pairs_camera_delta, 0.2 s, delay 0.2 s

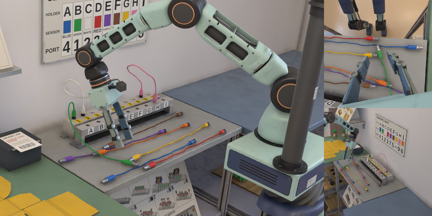R -123 93 1703, 34 91 25, -38 37 -85, 54. Base. Camera 855, 9 -92 -39

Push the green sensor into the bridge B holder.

position x=+2 y=+29 z=+6 rotation rx=-6.2 ry=+0.9 rz=-10.5 | base forward=+0 left=+0 turn_left=+0.0
